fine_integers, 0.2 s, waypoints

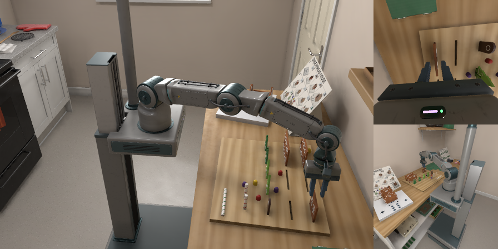R 707 -345 113, 0 -10 -99, -100 6 0, 26. Base. Camera 359 -1272 984, -10 83 -55, 99 11 -1
70736,-34471,11293,21037,-22278,1120,2608,0,0,0

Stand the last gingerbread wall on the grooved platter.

70745,-34476,9478,21038,-22279,1123,2608,-2,0,1
